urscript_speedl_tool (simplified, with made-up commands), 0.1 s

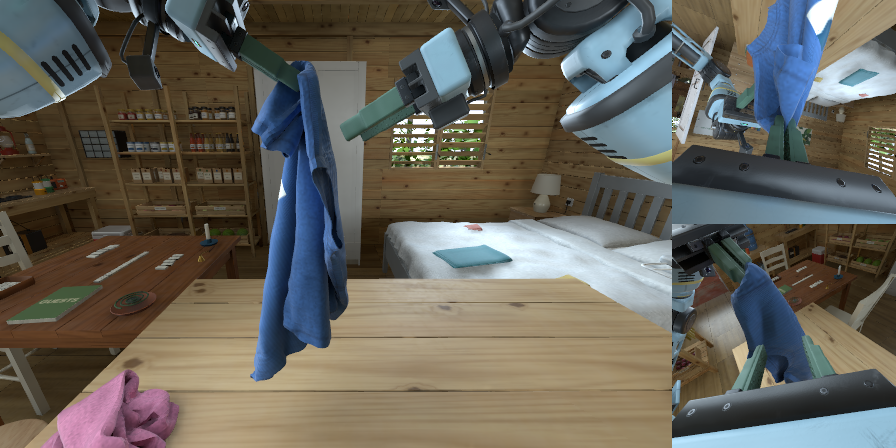R 32 -15 340, -80 47 37, 42 0 91, 50. L -53 -73 353, 85 50 19, -21 0 98, 4. Base. Head 0 18. Camera 1328, 0 31 95, 100 0 0

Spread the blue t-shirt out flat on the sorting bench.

right: speedl(in_tool([-0.021, 0.009, -0.080, 0.11, 0.18, -0.08]), a=5)
right: rq_move(139)
left: speedl(in_tool([0.000, 0.000, 0.000, 0.00, 0.00, 0.00]), a=5)
left: rq_move(254)
set_base([0.000, 0.000, 0.00])
set_head([0.00, 0.00])
